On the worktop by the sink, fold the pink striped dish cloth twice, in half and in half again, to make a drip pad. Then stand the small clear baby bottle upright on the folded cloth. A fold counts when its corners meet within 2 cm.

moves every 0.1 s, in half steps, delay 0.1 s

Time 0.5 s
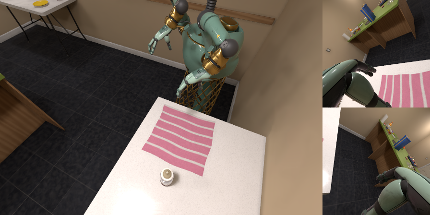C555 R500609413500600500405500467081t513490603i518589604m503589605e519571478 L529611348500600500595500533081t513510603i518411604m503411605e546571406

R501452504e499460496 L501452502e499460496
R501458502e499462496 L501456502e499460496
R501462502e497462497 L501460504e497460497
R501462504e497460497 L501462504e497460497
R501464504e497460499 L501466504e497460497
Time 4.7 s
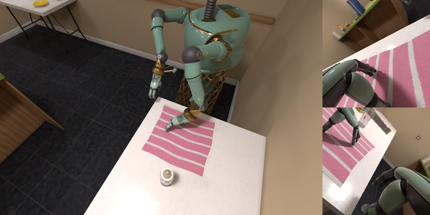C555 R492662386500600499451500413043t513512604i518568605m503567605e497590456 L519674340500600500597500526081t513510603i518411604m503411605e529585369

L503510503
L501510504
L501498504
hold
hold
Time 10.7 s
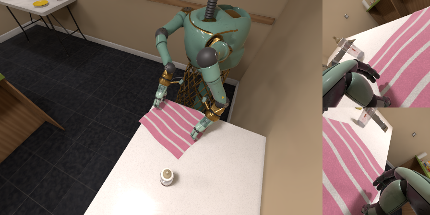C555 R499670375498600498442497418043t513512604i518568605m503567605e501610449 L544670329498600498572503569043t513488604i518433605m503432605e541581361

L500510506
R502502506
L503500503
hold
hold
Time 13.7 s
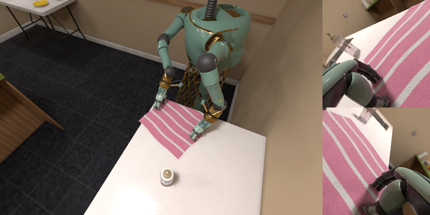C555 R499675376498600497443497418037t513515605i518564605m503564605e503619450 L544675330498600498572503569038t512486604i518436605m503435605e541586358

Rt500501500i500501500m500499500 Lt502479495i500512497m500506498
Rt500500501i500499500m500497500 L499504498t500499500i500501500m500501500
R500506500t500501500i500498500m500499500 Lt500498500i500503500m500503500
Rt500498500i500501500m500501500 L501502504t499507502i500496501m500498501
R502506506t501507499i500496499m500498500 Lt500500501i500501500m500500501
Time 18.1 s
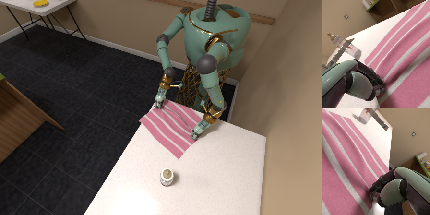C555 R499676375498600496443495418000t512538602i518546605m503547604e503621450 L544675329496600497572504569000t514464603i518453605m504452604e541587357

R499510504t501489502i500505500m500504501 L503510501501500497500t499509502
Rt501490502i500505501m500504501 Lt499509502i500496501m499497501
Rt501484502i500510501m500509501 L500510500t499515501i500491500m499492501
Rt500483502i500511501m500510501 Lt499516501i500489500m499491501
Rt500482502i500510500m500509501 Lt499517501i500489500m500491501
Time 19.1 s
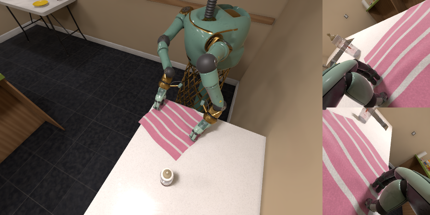C555 R498676375498600497442496419032t513520603i518566605m503563605e504621450 L543675329497600498572504569033t512480603i518433605m503437605e541587358

Rt500498501i500496500m500499500 Lt501496501i500507500m500503500
Rt501513499i500491499m500493499 Lt502485498i500512499m500509499
Rt501522496i500488498m500489498 Lt502481497i500514498m501510499
Rt502521496i500490498 Lt502484496
Rt501512497i500495499m500496499 Lt501493498i500505499
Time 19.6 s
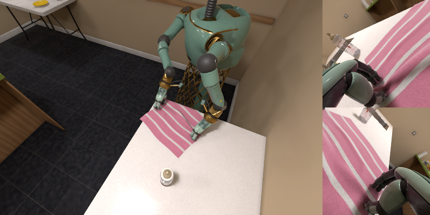C555 R499676376499600497442497418024t513524603i518558604m503561605e504621450 L544676330498600498572503569017t513472602i518442604m503441604e541587358

R500508500t500495502i500504501m500503501 Lt499508502i500496501m500496501
Rt499480504i500512502m500509502 Lt498520504i500488502m500490502
Rt499477504i500514503m500511503 Lt499523504i500485502m500488502
Rt499476503i500514502m500510502 Lt499522503i500486502m499489502
R501510502t499477502i500510501m500508501 Lt500521502i500490501m499492501
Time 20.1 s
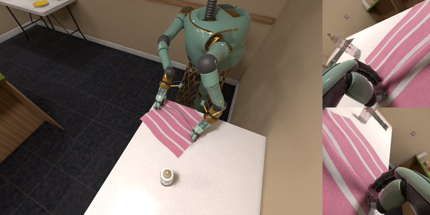C555 R499676375498600496442496418027t513525603i518563605m504564605e504621450 L544676329497600497572504569027t513476602i518436605m504436604e541587358

Rt499479502i500506500 Lt500521502i500496501m499494501
Rt499479501i500500499 Lt500521501i500501500
Rt499481500i500497499m500501500 Lt500520501m500497501
Rt499482500i500497500m500498500 Lt500519500m501500500
Rt500486499m500497500 Li500501500m501502500
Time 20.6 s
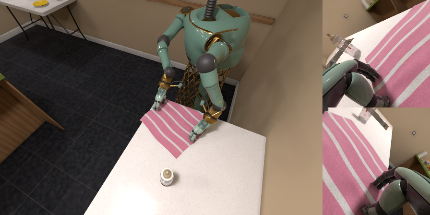C555 R498675375499600497442497418046t513511604i518569605m503570605e504621450 L543675329498600498572503569044t512487604i518432605m503429606e541586358

Rt500493500i500499500m500499500 Lt501499500i500503499
R501510504499500503500t501510500i500494500m500498500 L505508502t502484499i500508499m500504499
R501502504t502521499i500489499m500496499 L505500502t502475496i500512498m500506498
R498498501496500501500t502524497i500488498m500494498 L499496496t502476496i500510499
R494496496494498500500t502521496i500489497m500493498 L490494489497500503500t500507501i500494501m500499501
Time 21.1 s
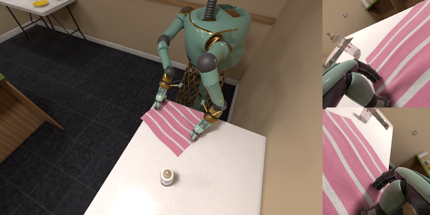C555 R499675375498600498442497418041t512511604i518562605m504567605e504621450 L544675330498600499572502569032t513482604i518439604m504434605e541586358

R495496498494496500500t499491501i500509501m500503501 L489496493497500503500
R499500504t499485502 L496500501
R503502508498500501500m500505501 L502502506i500496500
Lt500504500
R504502505t500496500 Lt500503500
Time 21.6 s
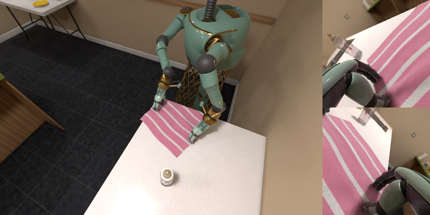C555 R497675374499600495444495418039t513515604i518566605m503567605e503621451 L542675327497600497572504569041t513486605i518434605m504433606e541586358

Rt500497500 Lt500503500
Lt500503500
Rt500497501
Rt500497501
R504498505 L501500504
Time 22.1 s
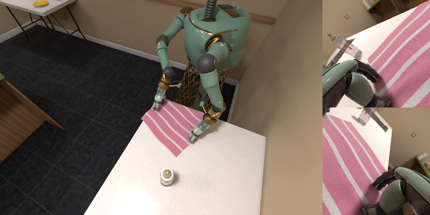C555 R498675374499600495443495418042t512512604i518567605m503567605e503621451 L542675327497600497572504569043t513488604i518433605m504433606e541586358

R505494509t500497500 L501494504
R507492514 L499492504498500501500t499502500
R512496523501502502500t500501500 L498496507t499500500
R512502523 L497502510t500499500
R507504514 L498506507
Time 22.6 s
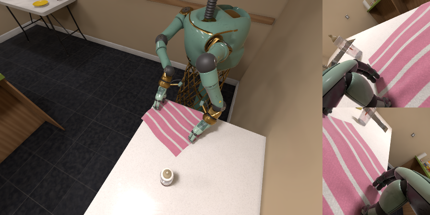C555 R499674376498600495443495418045t512510605i518567605m503567605e501621452 L542674327497600497572505569045t512490604i518433605m504433606e541585359

R504506507 L501506504
hold
Lt500499500
hold
Lt500499500
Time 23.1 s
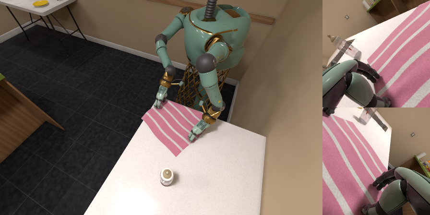C555 R500675377498600495443495418043t512511605i518567605m503567605e501621453 L541675328497600497572505569044t513489604i518433605m504433606e540586358

R501502502
R501504502t501500499 L501504502
hold
R501506504
hold
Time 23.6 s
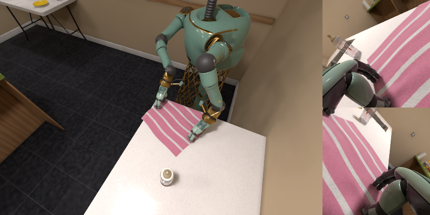C555 R500675378498600495443495418043t512511604i518567605m503567605e501621453 L541675328497600497572505569043t512489604i518433605m504433606e540586358

L500506500
R501506502498502501500t501502501i500499500 Lt500498500i500501500m500501500
Rt501508500i500494499m500497500 Lt501491499i500505499m500503499
Rt500502501i500498500m500499500 Lt500498500i500501500m500501500
Rt501510499i500494499m500496499 Lt501490499i500506500m500504499
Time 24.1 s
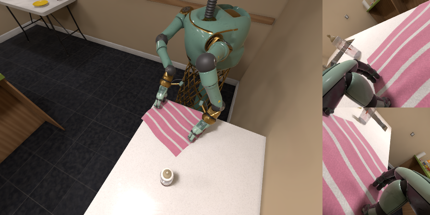C555 R500675378498600495442495419039t512514604i518564605m503566605e501621452 L541675328497600497572504569039t512487604i518435605m504435605e540586358

Rt500501500i500500501m500498500 Lt500499500i500501500m500501500
Rt501507500i500496500m500498500 Lt501493500i500504500m500502500
Rt500501501i500498501m500498501 Lt501488498i500507499m500504499
Rt501503500i500497499m500499500 Lt502481496i500511498m500506499
Rt501511498i500493498m500496499 Lt501482496i500511498m500507499
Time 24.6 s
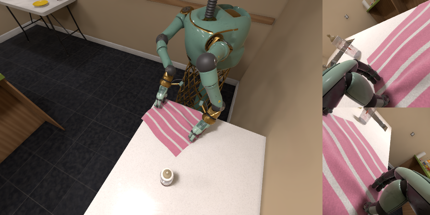C555 R500675378498600495442495419032t512517604i518560605m504563605e501621452 L541675328497600497572504569031t513482604i518440605m504437605e540586358

Rt501503500i500497500m500499500 L501502502t501487497i500509498m500507499
Rt501509499i500494500m500497500 L501502504498500501500t500496500i500504500
Rt500499501i500502501m500500501 Lt500502502i500499501m500502501
Rt500496501i500504500m500499500 L504504505t499505502m500501501
Lt499505502
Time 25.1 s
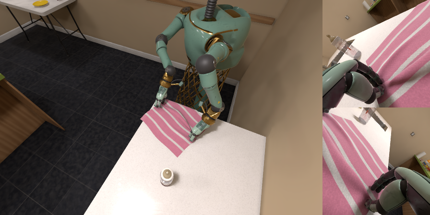C555 R500675377498600495442495419022t513523603i517554605m504560605e501621453 L541676328496600496572505569004t514465601i518451603m504446603e540587358

R501506502t500493501 Lt499505502i500498501
Lt499506502i500497501
Rt500498501 L503506503t499506502m500500501
Rt500505499i500495499m500498499 Lt499508502i500496501m500499501
Rt500499500i500499500m500499500 Lt499510502i500495501m500498501
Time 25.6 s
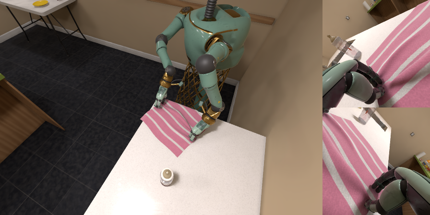C555 R500675377498600495442495419025t513522604i518559605m504560605e501621452 L541676328496600496572506569007t514467602i518449604m504446604e540587358

Rt500506499i500495499m500497500 Lt499510502i500495501
Rt501513497i500492498m500495499 L503506501t499511503i500495501m500498501
R501506502t502517495i500490497m500494498 Lt499511503i500496501
R501506502t501514496i500491498m500495499 Lt500504502i500499501m500499501
Rm500495499 L503506503t500495499i500506498m500502499
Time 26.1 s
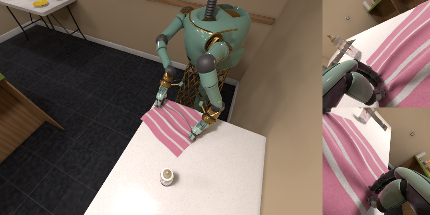C555 R500676378498600495442495419006t514534601i518550603m504555604e501622452 L541675328496600496572506569014t513471603i518444605m504444605e540587358

R503504501t500506498i500495499 Lt501488496i500511497m500505498
Rt501507498i499494498m500496500 Lt501485495i500512496m500507498
Ri499493498m500496500
R501506504t501506498i500494499 L501502504
Rt500503499i500496499m500498500 Lm500502500
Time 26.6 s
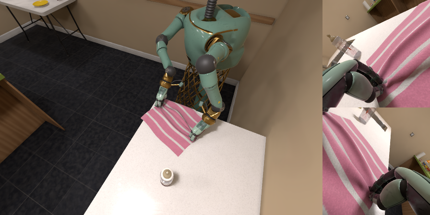C555 R500676377497600494442494419000t513537601i517548603m504550603e501622452 L541676328496600496572506569000t514463601i518452603m504450603e540587358

Rt500500501i500498500m500499501 L501504504t500496499i499505499
Rt500498501i500499500m500500501 Lt500499500i499502500m500500501
Rt500497502i500501501 Lt500502501i500501501
Rt500502499i500497499m500498500 L501506502t501496499i500505499m500502500
Rt501509496i500493497m500496499 Lt501490496i500509497m500504499
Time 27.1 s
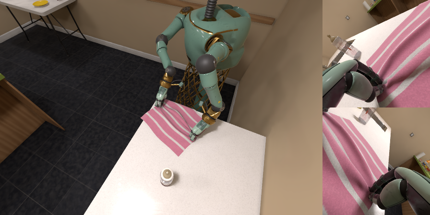C555 R500676377497600494442494419000t513536602i517548604m504550604e501622452 L541676328496600496572506569000t513464601i518452604m504450604e540587358

Rt501511495i500490496m500495498 Lt501489496m500504499
Li499509497
Ri499491497m500496499 Lt501489495m500504499
R501506504
Rt501511496 L503506501t502488495i500510496
hold
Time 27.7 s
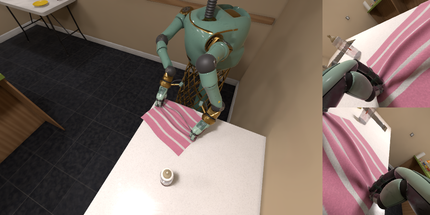C555 R500676377498600494442494419000t513538601i518547604m503548604e501622452 L541676328496600496572506569000t513463602i517453604m503452604e540587358

Rm501496499
Rt502511495i499490496m501495499 Lm500504499
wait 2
Rt502512495m500495498
Ri500490496
hold
Ri500489496 L501500502500500500500
Lt501490496i499509497
L501498502t500498499i499504499m501500500
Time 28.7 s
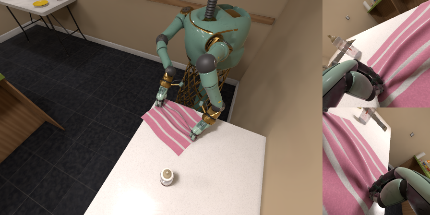C555 R500676377498600494442494419000t513538602i518546604m504548604e501622452 L541675328496600496572506569000t514463602i518453604m503453604e540587358

Rm500495498 L501496504t499510502i499495501m500494501
L504498505t499512502i499493501m500492501
Rm500495498 L504498507t499514502i500492501
Lt499507501i500496500
L501498504i500499500
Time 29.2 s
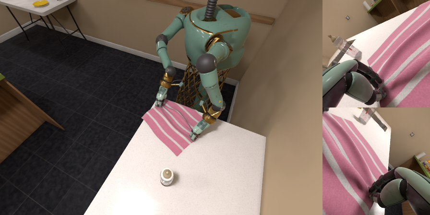C555 R500676377498600494442494419000t513538602i519546604m503547604e501622453 L542675328496600496572506569016t513475604i518446605m503446605e540586358

hold
L501500504t500499500
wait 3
L501502502
L501506502
L501506502
L501508502t500496500i500504500m500505500
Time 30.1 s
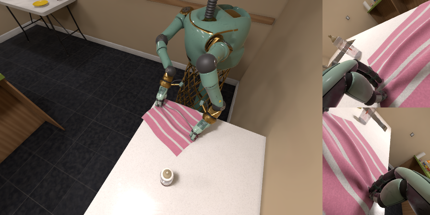C555 R500676377498600494442494419000t513538602i519546604m503547604e501622453 L542675329496600496572506569017t512475604i518446605m503445605e540586358

Lt501497499i500503499m500501499
Lt502490498i500507498m500503499
L499506498t502483494i500511496m500505498
L500504500500500500500t502483494i500511496m500506498
L501504502
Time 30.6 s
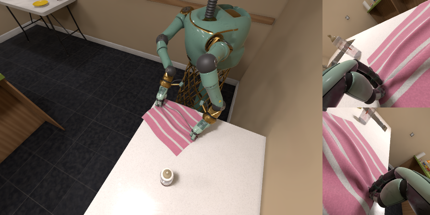C555 R500676377498600494442494419000t513539602i519546604m503547604e501622452 L542676329496600496572506569003t513466602i518453603m503449604e541587358

Ri498490496 L501504502m500503499
Lt501489495
Rt502512494 L501506502i499508497
Rm501495498 Lt501488495m500502499
hold
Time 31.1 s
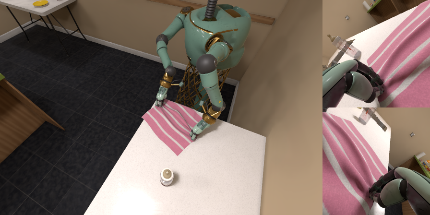C555 R500676377498600494442494419000t513539602i517545604m503547604e501622452 L542676329496600496572506569000t513465602i518453603m503453603e540587358

Li499509497
Rm500495498 Lm500503499
hold
hold
Lt502487495
L503508501i499509497
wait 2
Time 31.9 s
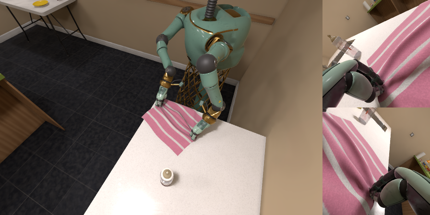C555 R500676377498600494442494419000t513540601i517545604m503547604e501622452 L542676329496600496572506569000t513465602i518453604m503454603e541587358

Li499510496
Lm501503499
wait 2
R499486504499500496500 L502486499504500494500
R502462506495500491500 L501462497508502491500
R511436509492504488500 L502436495504506494500t502487494
R527420516494510487500 L506420498501512497500
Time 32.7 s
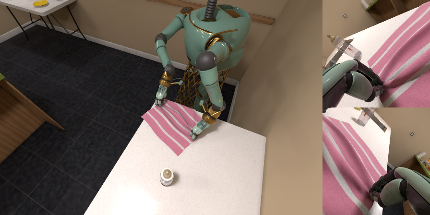C555 R500672377501600493442495419000t513540601i517545604m503546604e499620454 L542672328499600499573501569000t513464602i517453604m504455603e540583360

R537418521494514489500 L508418497502516499500
R541424520497518491500e500474494 L504424492500518500500
R541440515497522484500 L492438490500522500500
R538454512495524479500 L479452488500528500500
R532462514494526477500 L473462488500530500500
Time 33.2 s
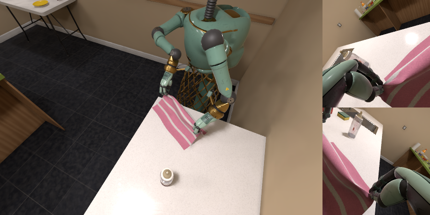C555 R509652381511598487430498428000t513540601i517545604m503546604e496612455 L542652325500600500583500557000t513464602i517453604m504455603e544569368

R533466516496528476500 L470466491500530500500
R534468518496528476500 L470466493500530500500
R536468517494526477500 L470466493500530500500
R537470517494526477500 L472468497501530502500
R537474517496526476500 L469474502499532503500
